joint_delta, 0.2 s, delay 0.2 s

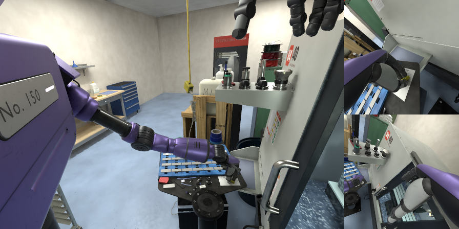R joints 132 27 -89 101 -86 92 -106, 658 -91 951, 0 0 -100, 100 0 0, 168, tips 26 -19 216, 37 182 218, 7 183 219, -22 184 213, -49 181 180. L joints 41 10 -41 46 0 -52 61, 948 310 28, 0 -1 -100, -91 -42 0, 11, tips 26 -62 218, 41 -99 220, 11 -100 219, -17 -75 98, -39 -74 89. Torso joints 735. Camera 289 -382 911, 31 88 -37, 93 -36 -7

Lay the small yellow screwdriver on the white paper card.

L501499500498500501500503t500502500i500498500m500498500r500500500l500500501
